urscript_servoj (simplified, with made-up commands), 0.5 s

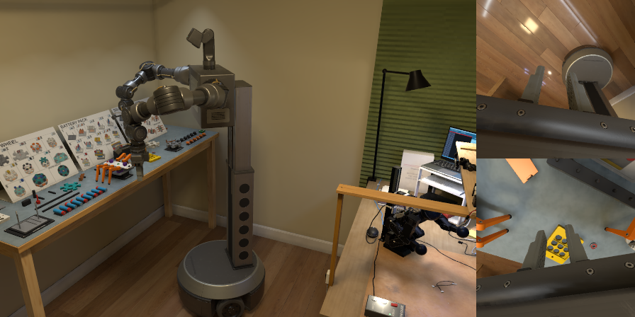R joints 95 50 -119 101 -64 -2 -36, 493 -388 145, 1 1 -100, -7 -100 -1, 29. L joints 106 52 -123 116 -67 0 -39, 447 372 200, 0 0 -100, -17 -99 0, 34. Torso joints 888. Base. Camera 445 2007 900, -25 -90 -36, -96 26 0
right: servoj([1.6595, 0.8735, -2.0818, 1.7596, -1.1136, -0.0288, -0.6339])
right: rq_move(188)
left: servoj([1.8474, 0.9143, -2.1537, 2.0280, -1.1732, -0.0023, -0.6804])
left: rq_move(176)
set_torso([0.888])
set_base([0.000, 0.000, 0.0000])

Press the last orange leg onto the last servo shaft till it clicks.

right: servoj([1.6528, 1.1105, -2.1113, 1.5629, -1.1005, 0.0408, -0.4743])
left: servoj([1.8515, 0.9143, -2.1528, 2.0288, -1.1763, 0.0012, -0.6799])
set_torso([0.886])
set_base([0.000, 0.000, 0.0002])
